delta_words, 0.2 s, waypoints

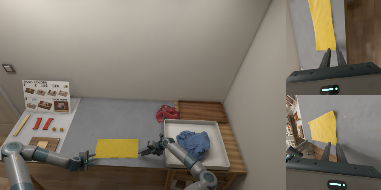R 7 1301 689, -71 70 7, 68 71 -19, 22. L -347 1302 654, 22 79 58, 3 58 -81, 22. Base. Camera 1349, 1 70 71, 100 -2 0

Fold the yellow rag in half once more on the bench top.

R right 5 up 26 away 2 tipnear 2 ccw 1 tipright 10 L left 3 up 24 near 5 tipnear 9 tipleft 2 B500500500
